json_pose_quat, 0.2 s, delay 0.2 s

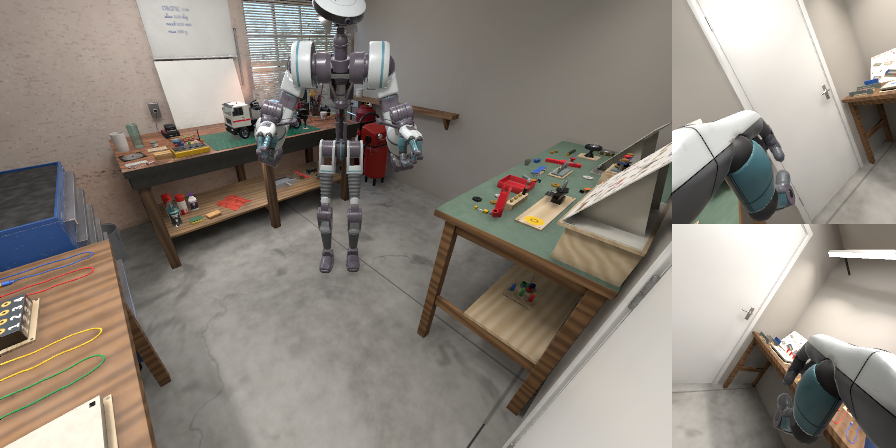R 659 -241 1080, 46 -1 -89, 89 0 46, 6, tips 24 40 133, 26 77 135, 8 54 93. L 658 296 1078, 47 0 -88, -83 -34 -44, 6, tips 24 -39 133, 27 -77 135, 9 -54 93. Base. Camera 1667 104 1474, -83 -7 -55, -8 100 0
{"right": {"position": [0.659, -0.241, 1.080], "rotation": [0.173, 0.686, 0.687, 0.165], "gripper": 0.006, "thumb": [0.024, 0.040, 0.133], "index": [0.026, 0.077, 0.135], "middle": [0.008, 0.054, 0.093]}, "left": {"position": [0.658, 0.296, 1.078], "rotation": [0.139, -0.796, 0.556, -0.196], "gripper": 0.006, "thumb": [0.024, -0.039, 0.133], "index": [0.027, -0.077, 0.135], "middle": [0.009, -0.054, 0.093]}, "base": [0.000, 0.000, 0.000]}

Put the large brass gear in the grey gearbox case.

{"right": {"position": [0.659, -0.240, 1.080]}, "left": {"position": [0.657, 0.297, 1.078]}, "base": [0.000, 0.005, 0.005]}
